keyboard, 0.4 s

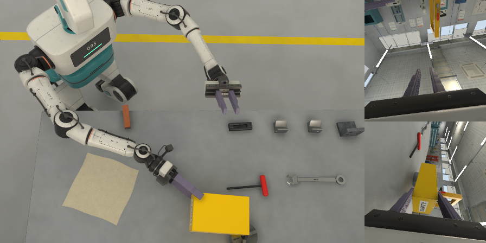R 159 1220 215, 80 6 -60, 5 -100 -3, 75. L 246 998 466, 5 -54 -84, 100 0 6, 30. Camera 1306, 8 92 38, 100 -8 0

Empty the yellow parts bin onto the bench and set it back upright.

R> a37 r1 w27 x10
